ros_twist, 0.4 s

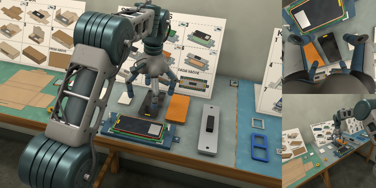R 684 113 78, -1 0 -100, 75 66 -1, 117, tips 0 -68 158, 68 0 157, 0 68 157, -68 0 157. Camera 21 -275 647, 67 43 -60, 55 -83 2

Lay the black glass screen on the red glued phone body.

twist: {linear: {x: 0.052, y: 0.015, z: -0.031}, angular: {x: 0.00, y: 0.00, z: 0.56}}
gripper: {position: 0.117}
thumb: {thumb_x: 0.000, thumb_y: 0.000, thumb_z: 0.000}
index: {index_x: 0.000, index_y: 0.000, index_z: 0.000}
middle: {middle_x: 0.000, middle_y: 0.000, middle_z: 0.000}
ring: {ring_x: 0.000, ring_y: 0.000, ring_z: 0.000}
